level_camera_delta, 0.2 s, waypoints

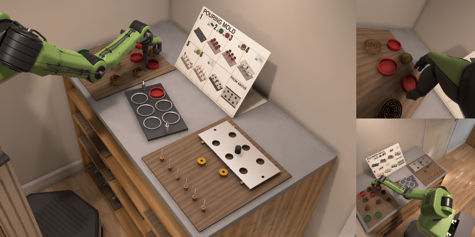R -108 1058 1502, 0 100 0, 48 0 88, 73, tips 15 3 124, 24 91 125, 6 91 125, -10 40 66. Base. Camera 1120, 1 69 72, 100 -1 0

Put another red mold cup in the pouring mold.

R500500499501500500499t500500500i500500500m500500500r500500499 B500500500
